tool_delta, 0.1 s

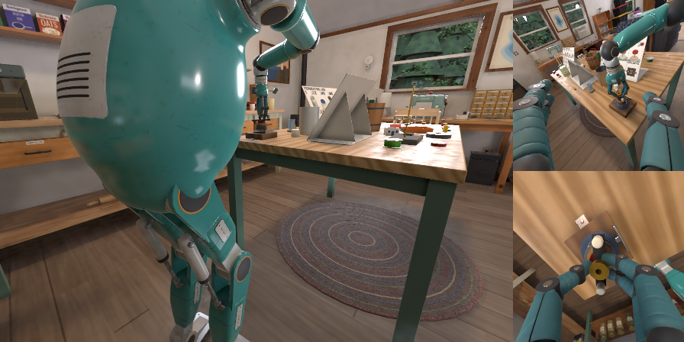R 23 49 1082, 0 100 1, 30 1 -95, 11, tips 0 -16 145, 12 13 146, -12 13 145. L -226 -206 1088, 95 25 19, 9 35 -93, 126, tips 0 75 145, 12 -74 147, -12 -74 147. Base. Camera 936, 0 29 96, 100 2 0

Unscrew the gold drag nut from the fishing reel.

R500502500500501445489t500512495i500493497m500494498 L501500500 B500500500
